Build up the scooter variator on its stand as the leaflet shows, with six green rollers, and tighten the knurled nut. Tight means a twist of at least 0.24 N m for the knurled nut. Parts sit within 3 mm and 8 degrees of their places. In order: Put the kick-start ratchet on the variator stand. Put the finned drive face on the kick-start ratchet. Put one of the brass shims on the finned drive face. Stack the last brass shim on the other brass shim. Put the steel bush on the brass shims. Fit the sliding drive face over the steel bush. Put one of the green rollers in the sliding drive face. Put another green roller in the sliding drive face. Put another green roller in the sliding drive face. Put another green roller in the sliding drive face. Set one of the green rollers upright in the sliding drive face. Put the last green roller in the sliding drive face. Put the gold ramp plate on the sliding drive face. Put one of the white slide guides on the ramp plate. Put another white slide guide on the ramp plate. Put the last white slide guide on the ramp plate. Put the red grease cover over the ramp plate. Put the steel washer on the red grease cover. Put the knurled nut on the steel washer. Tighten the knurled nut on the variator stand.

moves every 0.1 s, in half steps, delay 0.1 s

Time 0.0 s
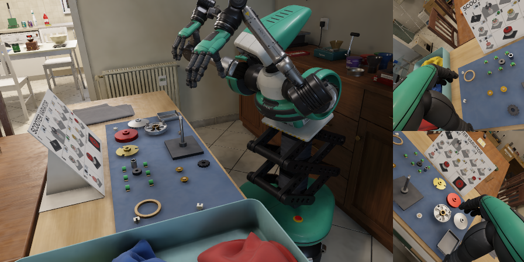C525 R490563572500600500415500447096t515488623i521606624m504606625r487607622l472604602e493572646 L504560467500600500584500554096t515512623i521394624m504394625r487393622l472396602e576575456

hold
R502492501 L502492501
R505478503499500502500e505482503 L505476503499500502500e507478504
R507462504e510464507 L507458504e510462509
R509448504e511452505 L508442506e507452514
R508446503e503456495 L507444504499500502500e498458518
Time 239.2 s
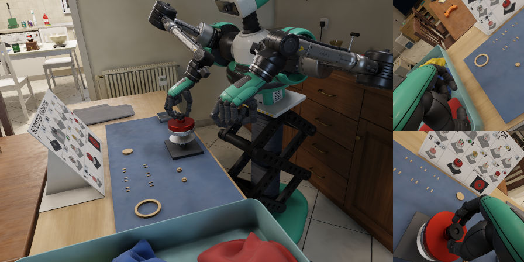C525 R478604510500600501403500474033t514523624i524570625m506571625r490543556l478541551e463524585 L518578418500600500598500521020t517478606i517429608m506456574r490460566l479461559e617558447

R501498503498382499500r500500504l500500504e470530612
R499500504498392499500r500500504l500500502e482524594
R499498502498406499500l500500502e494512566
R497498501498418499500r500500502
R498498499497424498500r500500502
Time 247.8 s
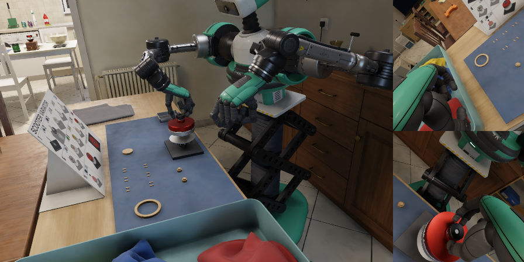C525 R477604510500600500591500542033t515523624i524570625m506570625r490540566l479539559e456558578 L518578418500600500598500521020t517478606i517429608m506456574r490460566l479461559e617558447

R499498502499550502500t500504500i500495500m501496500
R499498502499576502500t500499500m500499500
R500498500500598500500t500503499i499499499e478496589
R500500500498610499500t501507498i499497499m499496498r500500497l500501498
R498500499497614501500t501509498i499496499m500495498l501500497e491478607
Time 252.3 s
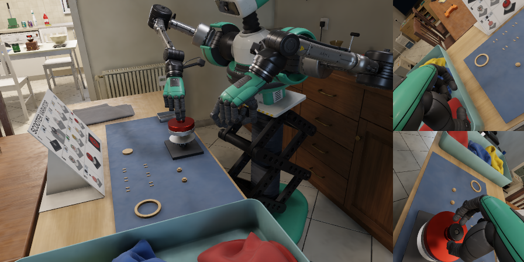C525 R478604510498600501507501400036t515521624i524572625m506573626r490540565l478539559e457530612 L518578418500600500598500521020t517478606i517429608m506456574r490460566l479461559e617558447

R496500502499428497500
R497500501498426499500
R502502501500446500500
R500500500500476500500
R500498500
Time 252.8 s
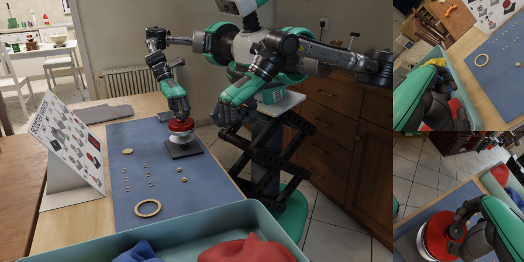C525 R478605510499600500563500423036t515521624i524572625m506573626r490540566l478539559e451550610 L518579418500600500598500521020t517478606i517429608m506456574r490460566l479461559e617557447

hold
R500500500500500500500i499499500m500498499
R502500501500504500500t500506500i499494500m500493499
R503500502500510500500t500511500i500489500m500489500
R503500502500526500500t501507499i500498499m500498499
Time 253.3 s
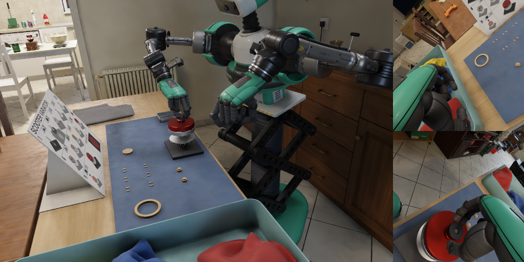C525 R478605510499600500564500423033t515523624i523570625m506570625r490540566l478539559e451550609 L518578418500600500598500521020t517478606i517429608m506456574r490460566l479461559e617557447

R502500501500544500500t502517495i499494498m499493497r500500498l501501498
R502500501500560500500t504530488i498488495m499487493r500500497
R503498499500574500500t505534485i498484495m499484493l501500497
R503498499500580500500t506534485i498481494m500482493r500500497l500500498e515444503
R504498498500580500500r500500497l500500498
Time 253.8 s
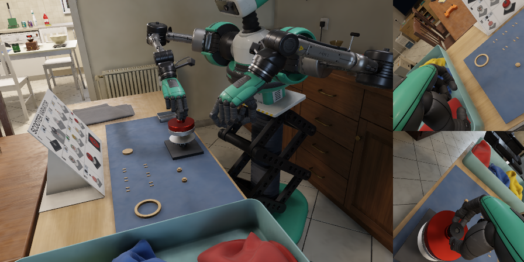C525 R478605511500600501526501403022t513529623i524567625m506567624r490540563l479539557e453544614 L518578419500600500598500521020t517478606i517429608m506456574r490460566l479461559e617557447

R504498498500580500500r500500497l500500498
R504498498500582500500t508534485i496483494r500500497l501501498
R502498497501582503500e507470447
R502498497501582503500t511534484r500501497l500501498
R499498497501582503500e514472425
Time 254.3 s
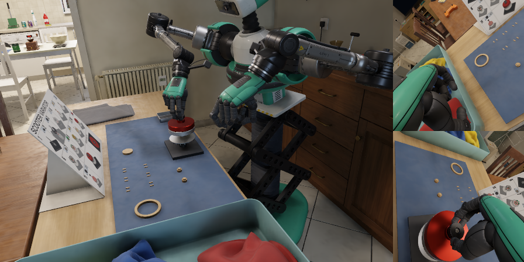C525 R478605510500600500455500411022t511529623i524565625m507567625r490540559l479540554e455534607 L518578418500600500598500521020t517478606i517429608m506456574r490460566l479461559e617557447

R499498497500584500500
R499498497500584500500t512535484r499501499l500501499
R499500497502582501500e524486417
R499498497502566501500
R498498499502546501500t514535484m498481492r500502499
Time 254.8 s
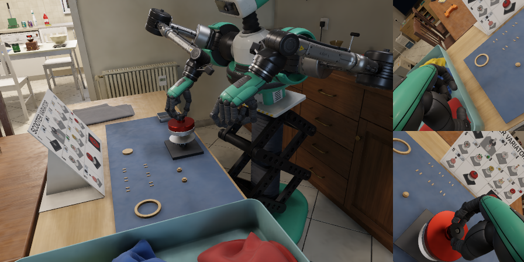C525 R478605510500600500406500465022t510529623i524565625m507567625r490542557l478542552e459530588 L518578418500600500598500521020t517478606i517429608m506456574r490460566l479461559e617558447

R499500502500480500500
Rt517535484l500500499
R501500503498484499500
R501500498
hold
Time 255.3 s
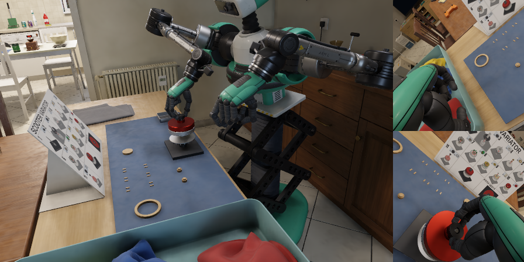C525 R478605510500600499406500465022t513529624i524565625m507566625r490543556l478542551e459530588 L518578419500600500598500521020t517478606i517429608m506456574r490460566l479461559e617558447

Rt507519494i498491498m499491497
R501498498t501500500i500500501m500499500
Rt500499500i500501500m500501500
R501498498t501499500i500501500m501501500
R501496498t501499499i500502499m500502499
Rt501498500i500503500m500502500
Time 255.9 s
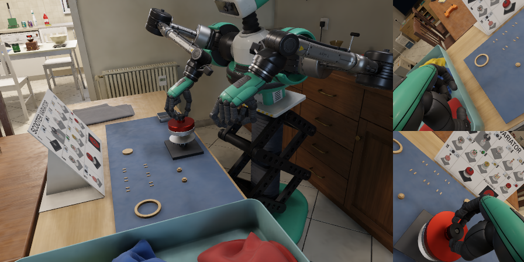C525 R478605510500600500406500466027t512526624i524567625m506568625r490543556l478542551e459530588 L518578418500600500598500521020t517478606i517429608m506456574r490460566l479461559e617558447

R500492500t502491500i500509500m500509500r500498504l501498502
R499486502t502490500i500509500m500510500r500499503l501498505
R499474509500498500500t501493500i500506500m500506500r500498506l500499504
R497460519500496500500m500501500r500499504l500499503e504476534
R491448542500492500500r500500504l500500502e500476565
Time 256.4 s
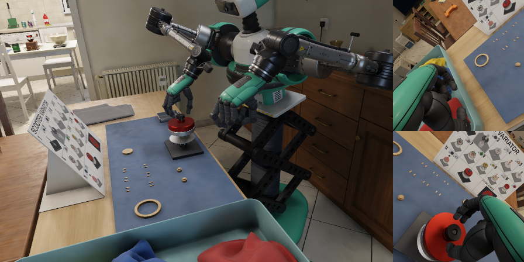C525 R478601510500600499406500465046t515516624i524577625m506578625r490542560l478540555e459529589 L518578418500600500598500521020t517478606i517429608m506456574r490460566l479461559e617558447

R482442573502486501500r500500502e494486605
R478444594502480501500r500500502l501500502e496502635
R475446601500478500500r500500502e506518649
R478454589501482498500r500500502l500500502e514524633
R486466563503488499500r500499501l500500502
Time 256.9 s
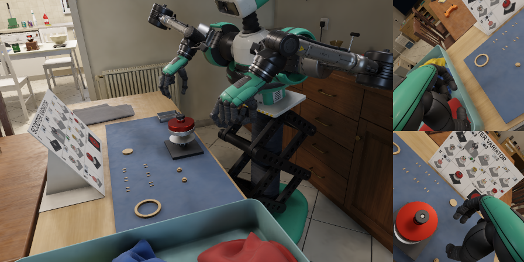C525 R474587529500600499412500453047t514516624i524577625m506578625r490541564l479539558e459527618 L518578418500600500598500521020t517478606i517429608m506456574r490460566l479461559e617558447

R493482536503492499500r500499501
hold
hold
R500500500
hold
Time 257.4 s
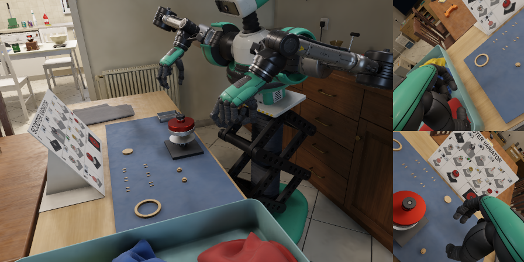C525 R472583538501600500415501447047t514516624i524577625m506578625r490540566l479539559e462531631 L518578418500600500598500521020t517478606i517429608m506456574r490460566l479461559e617557447

hold
hold
hold
hold
hold
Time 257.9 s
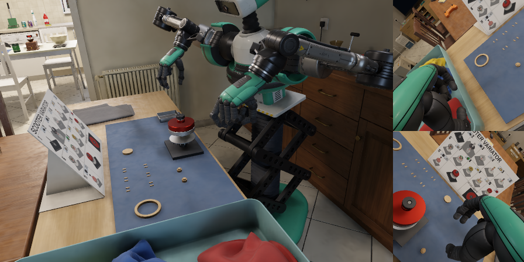C525 R472583538501600500415501447047t514516624i524577625m506578625r490540566l479539559e462531631 L518578418500600500598500521020t517478606i517429608m506456574r490460566l479461559e617557447

hold
hold
hold
hold
hold
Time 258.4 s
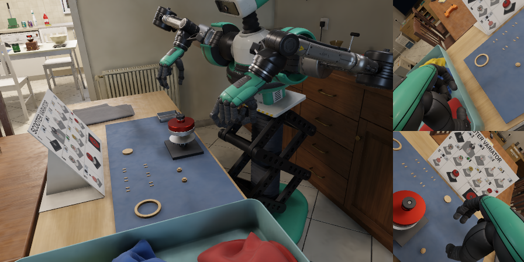C525 R472583538501600500415501447047t514516624i524577625m506578625r490540566l479539559e462531631 L518578418500600500598500521020t517478606i517429608m506456574r490460566l479461559e617557447

done
